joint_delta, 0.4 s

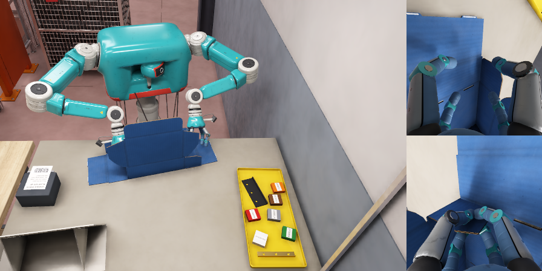R joints 76 58 -85 120 45 -70 -43, 497 -197 39, 57 2 -82, -56 73 -38, 0, tips 0 -6 123, 7 0 122, 0 8 123, -7 0 122. L joints 80 49 -82 118 -135 73 139, 501 125 66, 61 -9 -79, 60 70 38, 72, tips 0 43 123, 42 0 123, 0 -42 123, -42 0 123. Torso joints 430. Base. Camera 1393 -240 1061, -66 29 -70, 34 94 7

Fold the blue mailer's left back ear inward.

R490491492478504515491500t500526480i467500470m500465467r534500470 L472525482407452404444499t500500500i500500500m500500500 B500500500
